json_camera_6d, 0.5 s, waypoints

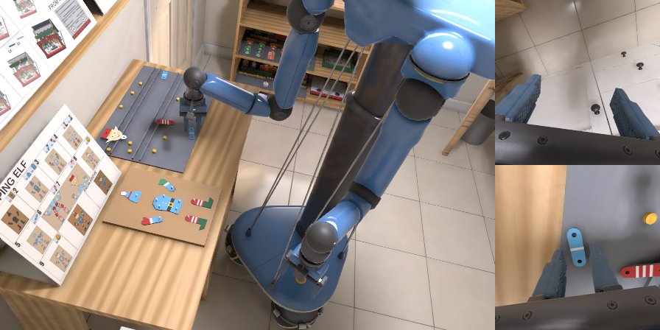R -207 -141 1558, -14 66 74, -98 1 -19, 33. L 145 328 1182, -15 68 72, 77 54 -35, 94. Base. Camera 1120, 13 -66 -74
{"right": {"position": [-0.207, -0.141, 1.558], "rotation": [0.136, 0.749, -0.648, -0.981, 0.010, -0.194], "gripper": 0.033}, "left": {"position": [0.145, 0.328, 1.182], "rotation": [0.623, -0.499, 0.603, 0.767, 0.539, -0.347], "gripper": 0.094}, "base": [0.000, 0.000, 0.000]}

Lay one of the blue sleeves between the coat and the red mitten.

{"right": {"position": [-0.209, -0.127, 1.574], "rotation": [0.136, 0.747, -0.651, -0.982, 0.015, -0.189], "gripper": 0.033}, "left": {"position": [0.145, 0.328, 1.182], "rotation": [0.623, -0.499, 0.603, 0.768, 0.539, -0.347], "gripper": 0.094}, "base": [0.000, 0.000, 0.000]}
